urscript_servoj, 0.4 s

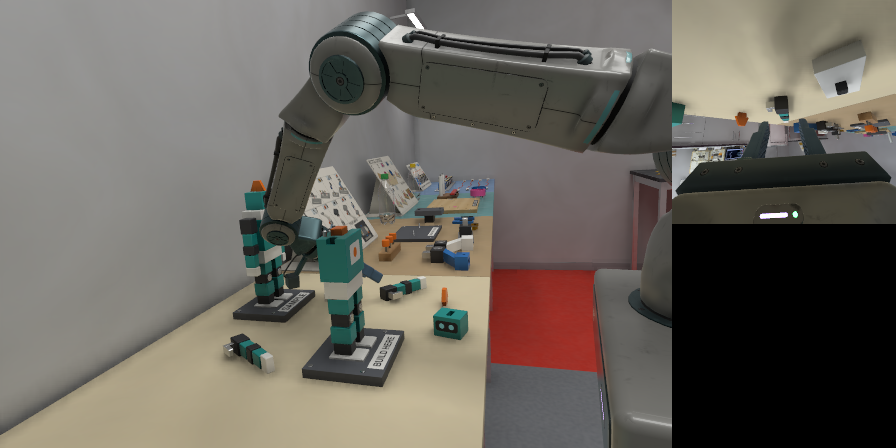R joints -8 66 -30 78 -22 65 -54, 564 -245 64, -44 -66 -61, 84 -55 -1, 42. Torso joints 465. Base. Camera 193 519 321, 49 -85 -17, -87 -48 -9
servoj([-0.1459, 1.1514, -0.5198, 1.3550, -0.3848, 1.1374, -0.9352])
rq_move(158)
set_torso([0.465])
set_base([0.000, 0.000, 0.0000])

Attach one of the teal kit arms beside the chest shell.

servoj([-0.1397, 1.1927, -0.5136, 1.3665, -0.3878, 1.0871, -0.9094])
set_base([0.000, 0.000, 0.0001])
